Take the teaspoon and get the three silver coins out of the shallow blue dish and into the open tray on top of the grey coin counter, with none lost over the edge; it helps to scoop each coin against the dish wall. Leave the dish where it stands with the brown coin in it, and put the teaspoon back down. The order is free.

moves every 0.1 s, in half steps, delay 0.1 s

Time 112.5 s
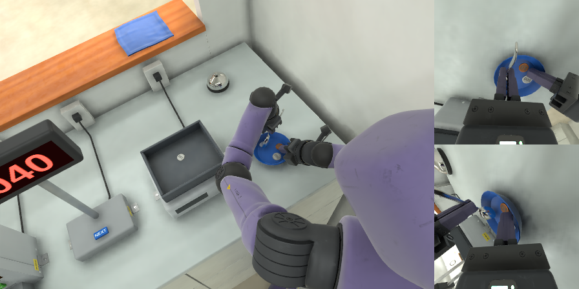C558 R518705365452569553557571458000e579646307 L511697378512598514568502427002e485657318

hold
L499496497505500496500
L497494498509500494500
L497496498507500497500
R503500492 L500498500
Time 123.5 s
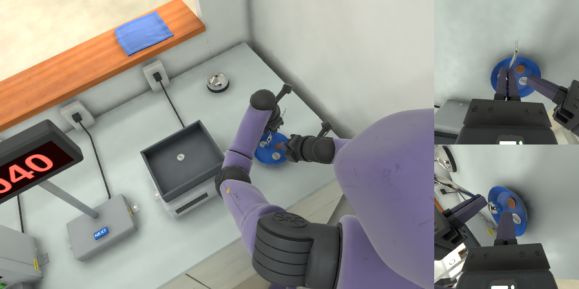C558 R518700365451570553557571459000e581641309 L513697377515597518569503427002e485659317

hold
hold
R502506494
R501514496
R499516497
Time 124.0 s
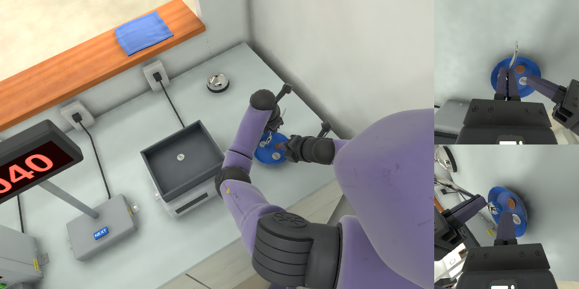C558 R517701365451569553557571459000e581642309 L513697377515597518569503427002e485659317

R501514496
R502508494
R503504492
R504502491
R503502492
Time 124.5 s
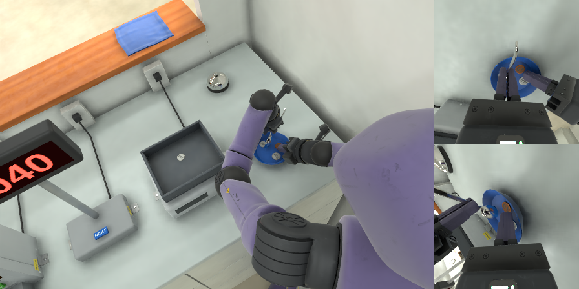C558 R517705365451569553557571459000e578645307 L513697377515597518569503427002e485659317

R503502492
R503502492
R503504492
hold
hold
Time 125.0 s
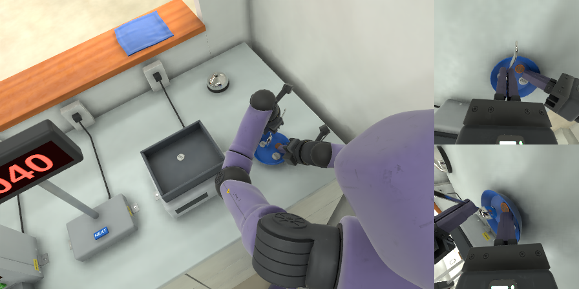C558 R517705365451569553557572459000e577646307 L513697377515597518569503427002e485659317

L501498498
L503498499
hold
L501500498
R503502492 L500502500
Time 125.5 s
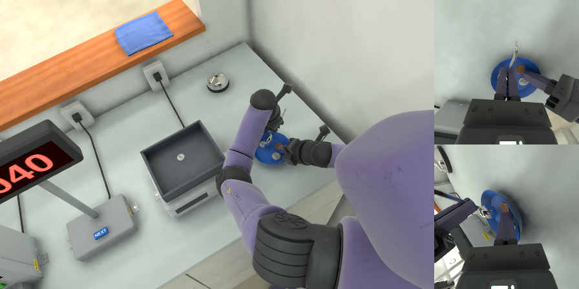C558 R517705365451569553557572459000e577646307 L513697377515597518569503427002e485659317

L500500500
L498500499
hold
L497500498
hold
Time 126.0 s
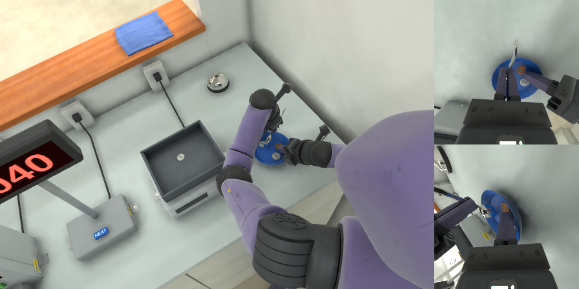C558 R517705365451569553557572459000e577646307 L513697378515597518569502427002e485659317

L500498500
L503498502
hold
L503498499
L498498496
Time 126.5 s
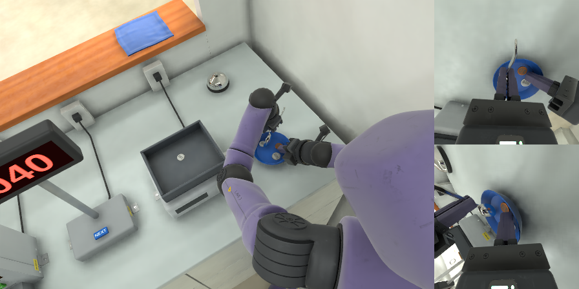C558 R517705365451569553557572459000e577646307 L512697379515597518569502427002e486659318

L494498491
hold
L498500496
L500500500
L503498502
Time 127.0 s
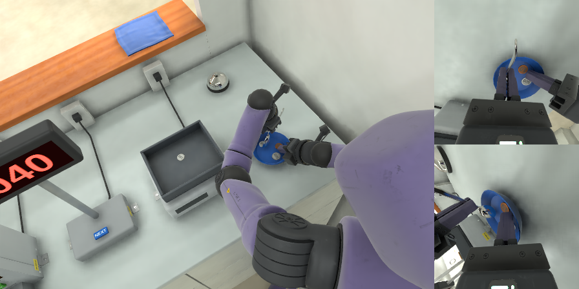C558 R517705365451569553557572459000e577646307 L511697378515597518569502427002e485659317

hold
hold
hold
hold
L501496498505500496500
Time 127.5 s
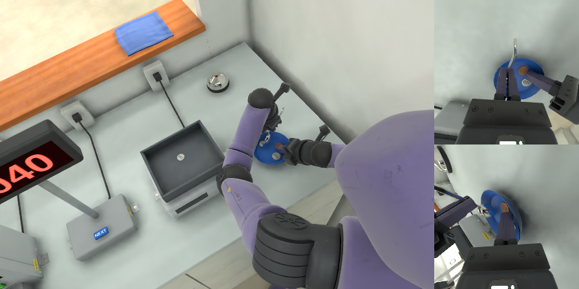C558 R517705365451569553557572459000e577646307 L512697379515597518569502428002e485659318

L498494499508500491500
R503504492 L496496495
L496498495
R503502492 L498498496501500498500
L500498500
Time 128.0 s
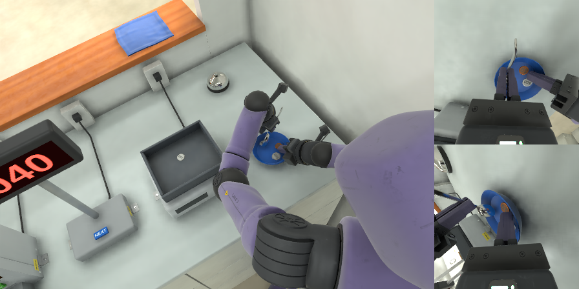C558 R517705365451569553557572459000e577646307 L511697379519596521569502428002e483659316

hold
hold
hold
R503496492 L501498496498500503500
R504488491 L501500496497502505500
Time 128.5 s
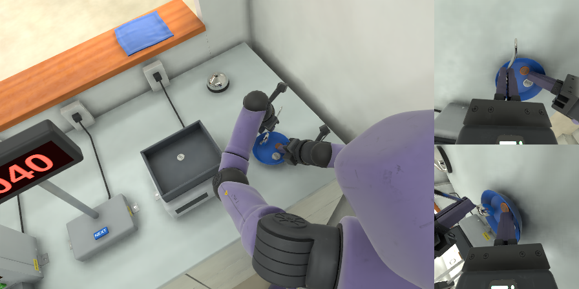C558 R517705365451569553557572459000e577646307 L511697379520596522569502428002e483659316

R507478490496500495500e509488504 L502500494497502505500
R512468486493498488500 L502500494497500505500
R517452482491494484500 L502500494497500508500
R524436478487490479500 L500500493497500508500
R534422475483486474500 L502498494498500506500
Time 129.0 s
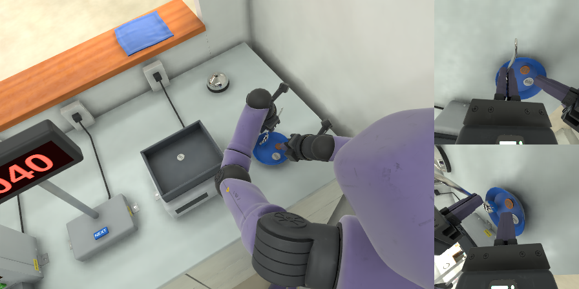C558 R519698364456575549563565457000e581639309 L511697379514597518568503427002e485658317

R539414474483484472500 L502498494499500509500
R544410474483484472500 L502500494501500510500
R546408475480484472500 L502500494501500510500
R544410477479482474500 L504500491504500515500
R544410477481482475500 L505500489512500522500
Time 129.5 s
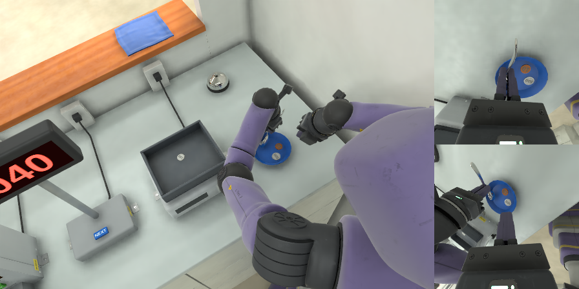C558 R530675359472591531582539459000e588620311 L511698378506598517568508427002e486658318

R546410478482482476500 L507500490517500526500
R546408478481482478500 L507500490519500525500
R543408479482484481500 L506502492522500524500
R538410480485484483500 L504502493522500524500
R529422481491484489500 L504502493522500524500
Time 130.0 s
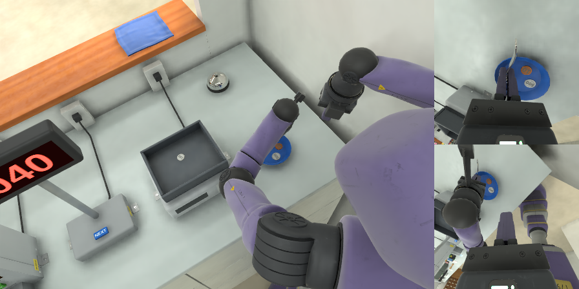C558 R542650354489599512594514470000e588606309 L512699377484593532563535430002e487661316

R522440486498488496500 L504502493524500526500
R513466492500494500500 L504502493524500526500
L503504495524500526500
L502506497523500527500
L502504497521500526500
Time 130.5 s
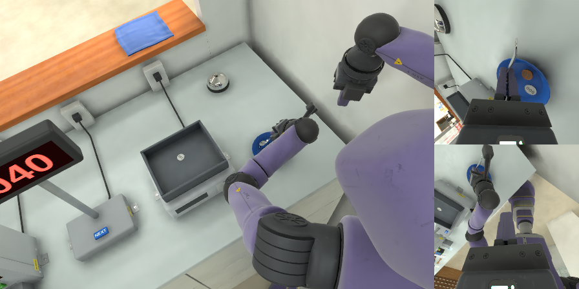C558 R546637352493599507597509478000e587600307 L513700376462577551551563441002e489664314

L504504493522500524500
L507504490522500522500
L507500493513500513500
hold
hold
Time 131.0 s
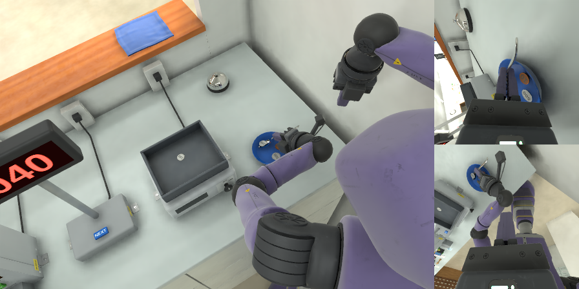C558 R546637352493600507597508478000e586600307 L514701375447557563535582455002e493667313

hold
L498498499503500502500
L496500499506500506500
L494500501506500506500
L496496502504500505500
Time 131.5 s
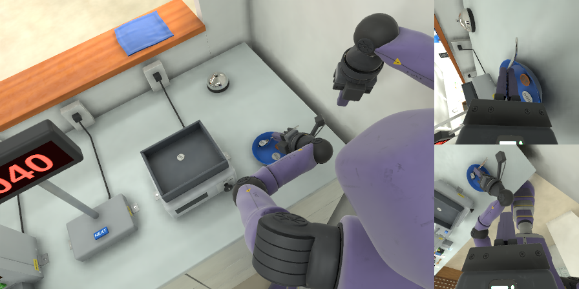C558 R546637352493600507597508478000e586600307 L513702375446554564532584457002e493667313

L497494501506500506500
L498492499507500507500
L502488497511500512500
L503484495513500516500
L503482495517500518500
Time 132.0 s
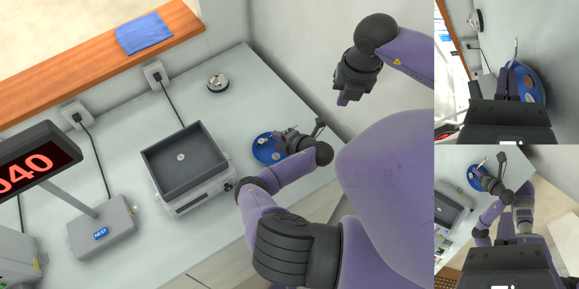C558 R546637352493600507597508478000e586600307 L513700376442544568525590463002e494667313

L503480495518500519500
L504478493519500522500
L504476493519500522500
L503484495513500513500
hold
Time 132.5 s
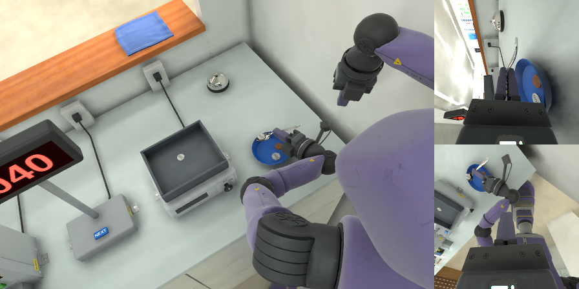C558 R546637352493600507597508478000e586600307 L514695375435521573507597478002e498668313

hold
hold
Le506506494
Le510516482
Le514522476
Le516524472
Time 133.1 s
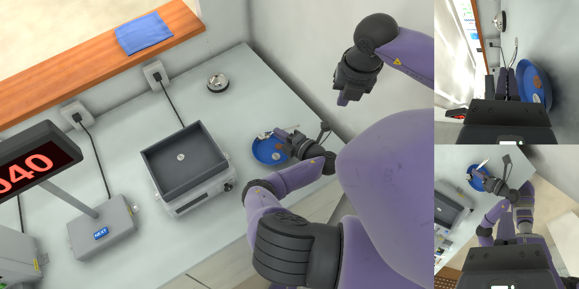C558 R546637352493600507597508478000e586600307 L514695375435520574507598479002e499670311

L501494496502502501500e514520476
L497486493503504502500e498510484
L494478491505508503500
L492466487508514503500
L488454485509516504500
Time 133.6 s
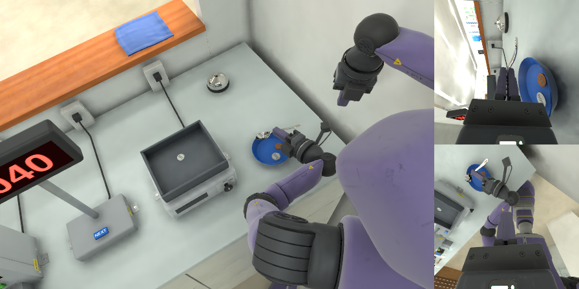C558 R546637352493600507597508478000e586600307 L513692374438518576505598480002e498674305

L481440485508510506500
L475430488508502506500
L470426492507494504500
L462430492505486503500e486490507
L451440491503480502500e492498497
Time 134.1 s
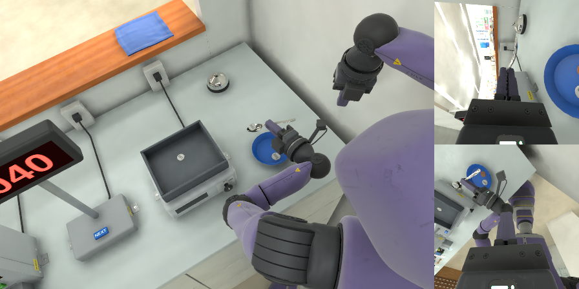C558 R546637352493600507597508478000e586600307 L507676371442511581500599487002e486671304

L439452490501478503500e493502493
L428466488501474503500
L422482486500472500500
L422492484499476494500
L421500481497484491500
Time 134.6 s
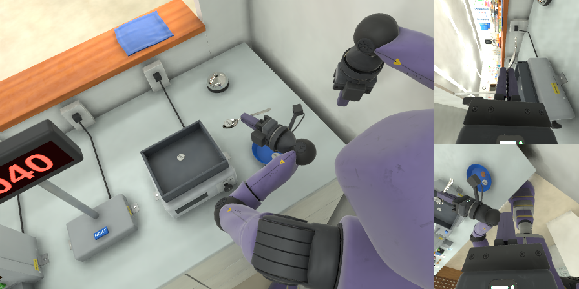C558 R546637352493600507597508478000e586601307 L489665369427509567502599488002e481670302

L424508478495490489500
L431512478495494487500
L447510481495498487500
L460508485495498489500
L464508485496498492500
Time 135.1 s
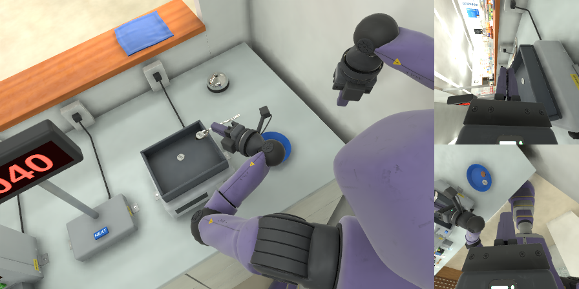C558 R546637352493600507597508478000e587601307 L470667364423520561513598484002e469666294

L470508487495498489500
L484512492493500481500
L493516496491500474500
L496514499488500471500
L496512499488500471500
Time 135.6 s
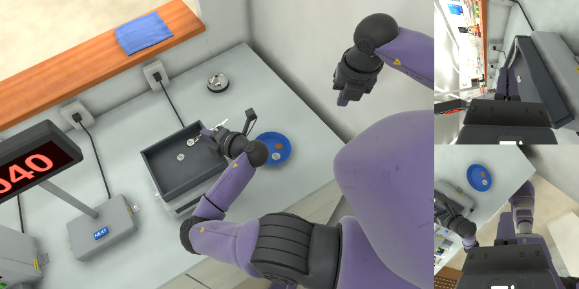C558 R546637352493600507597508478000e587601307 L463670362427535559528593478002e465663290

L497510498488500471500
L497510498488500471500
L496510499488500471500
L493508500488500471500
L493506500488498471500
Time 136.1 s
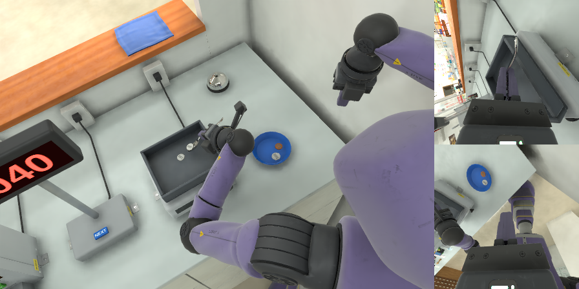C558 R546637352493600507597508478000e587601307 L462674363442561553553578469002e465664290

L493502500487498469500
L491496499486500467500e497486519
L490490501488500468500
L490486501488500468500
L493486500490500472500
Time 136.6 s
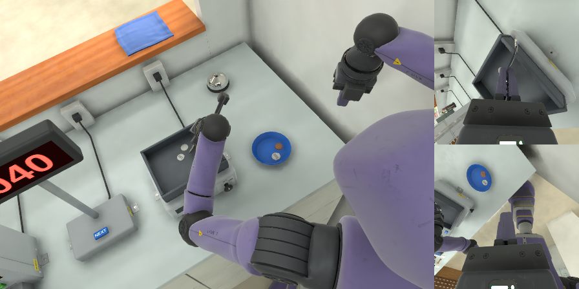C558 R546637352493600507597508478000e587601307 L459675364464582544575554461002e465661294

L498492499494500484500
hold
hold
L529466496497508493500e493478517
L559436494494516484500e483450529
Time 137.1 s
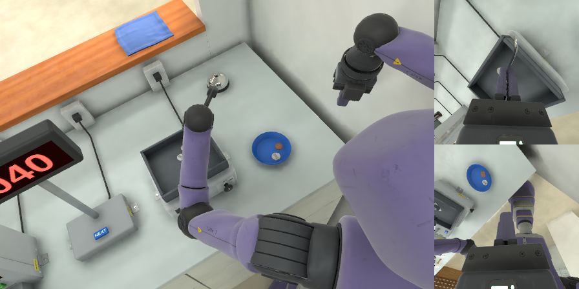C558 R546637352493600507597508478000e587601307 L458673365476588540581541458002e465659297

L581446494492520483500e483446529
L595470494491522484500e491456528
L601486493491522484500e498464528
L604496493492522483500e507474529
L604510493491522484500e515484532
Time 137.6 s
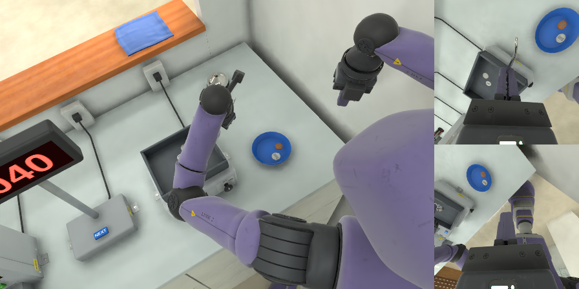C558 R546637352493600507597508478000e587600307 L480663364495593536577527442002e461647304

Re488498499 L601522493490524486500e520492531
L597532493490524486500e530506530
L594540493490524486500e541526528
L590548495490522486500e547534527
L581558494489520488500
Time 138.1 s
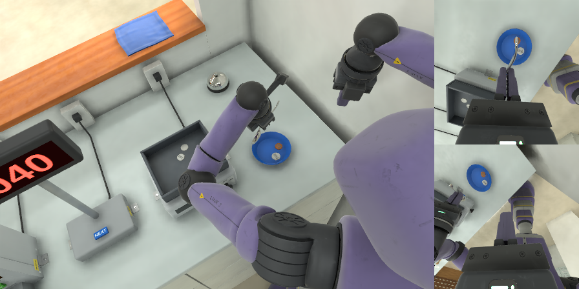C558 R546637352493600507597508478000e586599306 L507670364514596526565511424002e468648312

L564572495489518488500
L544580496491514489500
L527564496493508493500
L514540497495504497500
L505518496
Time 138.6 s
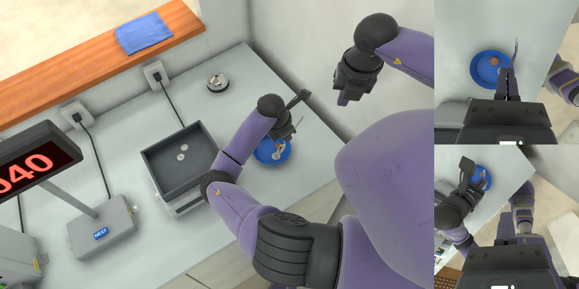C558 R546637352493600507597508478000e586600306 L522689364527596513553497415002e477657314

hold
L502498497
hold
hold
hold
L500510500498498496500
